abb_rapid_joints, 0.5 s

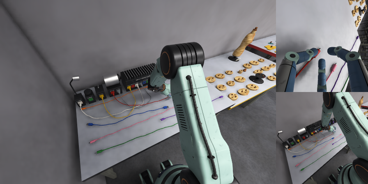R joints 10 40 103 104 -48 22, 473 -277 46, 3 -76 -65, -85 -36 38, 25, tips 0 -19 147, 20 11 147, -17 9 147. Torso joints 255. Base. Camera 47 181 681, 62 -24 -75, -37 -93 0
MoveAbsJ [9.9,40.1,102.8,104.2,-48.3,21.8], vmax, fine, tool0;
g_MoveTo 24.8;
Set_thumb [0.0,-19.2,146.5];
Set_index [20.0,11.5,146.6];
Set_middle [-16.6,9.2,147.1];
Set_torso [254.9];
Set_base [0.0,0.0,0.0];

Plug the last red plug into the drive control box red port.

MoveAbsJ [10.1,42.2,103.3,101.0,-47.2,25.2], vmax, fine, tool0;
Set_index [20.0,11.4,146.7];
Set_middle [-16.7,9.2,147.0];
